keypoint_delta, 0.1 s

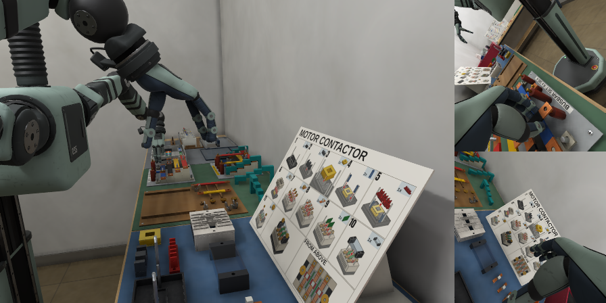R -82 90 480, -1 100 0, 89 1 46, 81, tips 13 -10 103, 18 89 104, 3 90 105, -11 90 102. L -319 341 1316, 4 100 -1, -18 2 98, 11, tips 13 -27 105, 19 -51 105, 5 -51 105, -9 -36 47. Base. Camera 394, -1 23 97, 100 4 0

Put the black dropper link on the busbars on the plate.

R500500500500500500500500500 L499501500502500490498501511t502485495i499507498m500508496r500500500 B500500500
